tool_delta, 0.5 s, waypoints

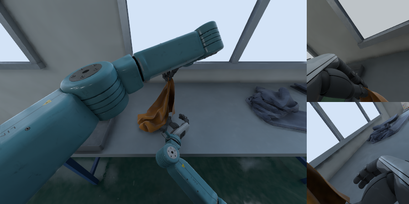R 119 417 368, -17 21 96, 98 0 18, 44, tips 15 17 124, 21 77 125, 4 76 125. L 70 217 434, -3 97 25, 65 21 -73, 0, tips 17 -44 125, 23 -52 126, 4 -46 125. Base. Head 0 40. Camera 500, 0 64 77, 100 0 0

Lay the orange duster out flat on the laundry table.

R500506536500500500483t500508500i500490500m500491500 L500500500500500500501t501467485i495523488m502510494 B500500500
